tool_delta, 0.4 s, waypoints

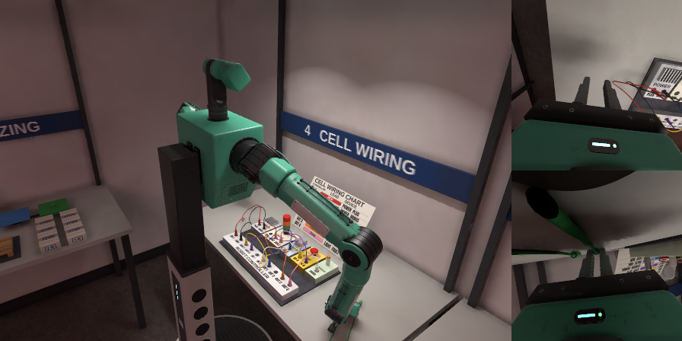R 380 1073 1056, 45 50 74, -85 0 52, 12. L -64 897 1819, 0 100 0, 55 0 -83, 27. Base. Camera 1089, 0 42 91, 100 1 0

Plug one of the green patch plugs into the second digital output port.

R405574429500507540488 L500500500 B500500500
